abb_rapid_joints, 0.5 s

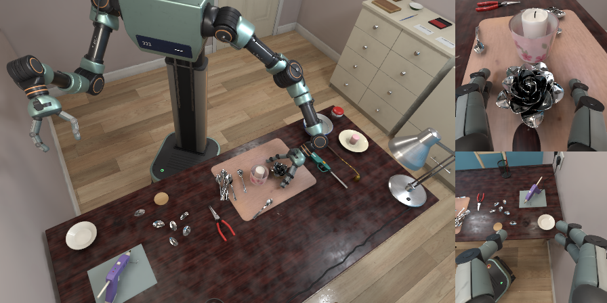R joints 35 9 105 40 -102 64, 620 -161 1103, 49 50 -71, 71 -70 0, 80, tips 0 -49 146, 12 48 147, -12 48 147. L joints -19 57 46 134 -74 -40, 304 566 774, 49 -61 -62, -82 -57 -7, 126, tips 0 73 146, 12 -73 147, -12 -73 147. Torso joints 741. Camera 1046 450 1830, -60 -10 -80, -25 97 7
T_ROB_R: MoveAbsJ [34.9,9.1,105.0,40.3,-101.7,64.1], vmax, fine, tool0;
T_ROB_R: g_MoveTo 79.6;
T_ROB_R: Set_thumb [0.0,-48.9,145.5];
T_ROB_R: Set_index [11.5,47.7,146.5];
T_ROB_R: Set_middle [-11.5,48.0,146.6];
T_ROB_L: MoveAbsJ [-19.4,56.7,45.5,133.8,-73.7,-40.1], vmax, fine, tool0;
T_ROB_L: g_MoveTo 126.1;
T_ROB_L: Set_thumb [0.0,72.6,146.0];
T_ROB_L: Set_index [11.5,-73.4,147.0];
T_ROB_L: Set_middle [-11.5,-73.4,147.0];
Set_torso [741.2];

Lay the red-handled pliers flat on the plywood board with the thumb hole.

T_ROB_R: MoveAbsJ [34.9,9.1,105.1,40.3,-101.7,64.2], vmax, fine, tool0;
T_ROB_R: g_MoveTo 80.5;
T_ROB_R: Set_thumb [0.0,-49.7,145.5];
T_ROB_R: Set_index [11.5,47.7,147.0];
T_ROB_R: Set_middle [-11.5,48.2,146.5];
T_ROB_L: MoveAbsJ [-23.8,60.2,46.6,139.2,-74.4,-41.2], vmax, fine, tool0;
T_ROB_L: g_MoveTo 124.7;
T_ROB_L: Set_thumb [0.0,71.7,145.5];
T_ROB_L: Set_index [11.5,-71.5,146.8];
T_ROB_L: Set_middle [-11.5,-71.7,146.9];
